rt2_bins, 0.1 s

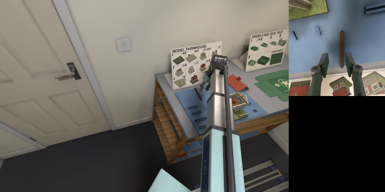R 757 234 931, 1 -1 -100, -70 71 -1, 36. Base. Camera 17 215 1590, 51 38 -77, 59 -81 0

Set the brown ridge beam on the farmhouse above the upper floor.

0 128 130 124 128 128 127 159 128 128 128
